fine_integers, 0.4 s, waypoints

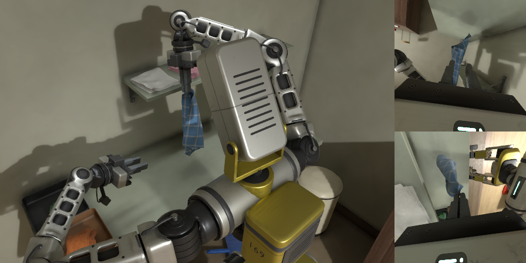R 417 -96 403, -25 12 -96, -96 -13 23, 2. L 391 117 220, 10 -94 -32, 99 10 0, 27. Base. Camera -303 468 917, 61 -52 -60, -65 -76 0
41682,-9640,40312,22658,-20248,-4124,203,39118,11737,21999,13540,15044,-9756,2687,0,0,0

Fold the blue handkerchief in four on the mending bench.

41886,-9363,40315,24898,-17072,-3692,516,38691,8707,22107,13522,15201,-9600,2387,0,0,0
